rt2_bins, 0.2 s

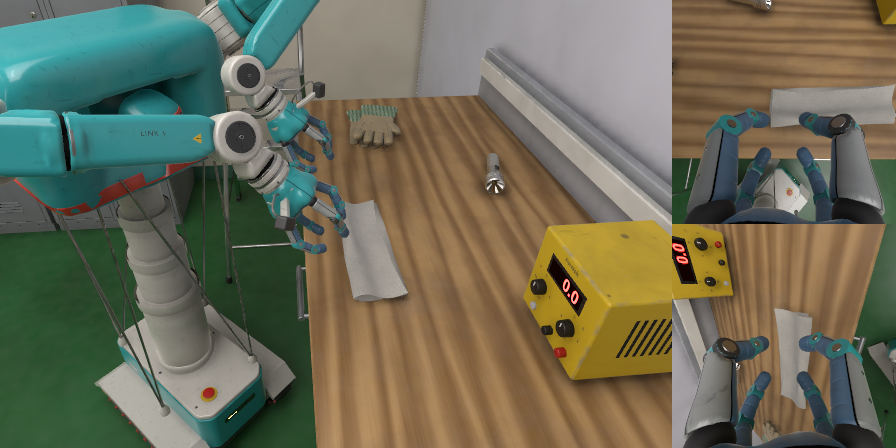R 561 33 970, 44 45 -78, -89 11 -44, 48, tips 0 -31 123, 31 0 123, 0 31 123, -31 0 123. L 386 208 971, 43 44 -78, 89 -11 43, 48, tips 0 31 123, 30 0 123, 0 -30 123, -30 0 123. Camera 935 -406 1413, -51 62 -60, 77 64 0

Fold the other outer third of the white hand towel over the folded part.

1 128 128 128 128 128 128 158 128 128 128 128 128 128 128 128 128 128 128 128 128 128 128 128 128 128 158 128 128 128 128 128 128 128 128 128 128 128 128
